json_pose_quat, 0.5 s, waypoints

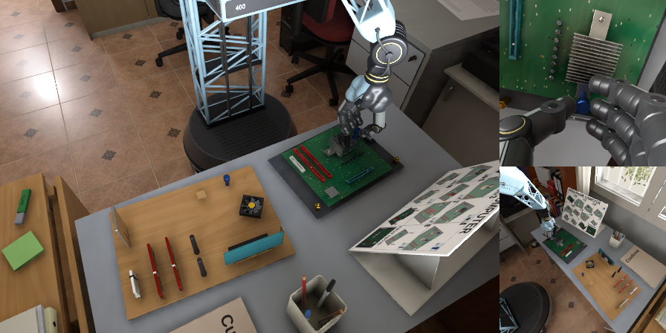R 662 90 822, 0 -1 -100, -97 -26 0, 15, tips 0 -20 176, 30 16 178, 0 19 179, -30 16 178. Camera 1146 -508 1552, -55 27 -79, 45 89 -1
{"arm": {"position": [0.662, 0.090, 0.822], "rotation": [0.002, 0.794, -0.608, 0.003], "gripper": 0.015, "thumb": [0.000, -0.020, 0.176], "index": [0.030, 0.016, 0.178], "middle": [0.000, 0.019, 0.179], "ring": [-0.030, 0.016, 0.178]}}

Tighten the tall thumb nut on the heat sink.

{"arm": {"rotation": [0.002, 0.744, -0.668, 0.000], "gripper": 0.000, "thumb": [0.000, -0.011, 0.172], "index": [0.030, 0.012, 0.176], "middle": [0.000, 0.011, 0.176], "ring": [-0.030, 0.011, 0.176]}}
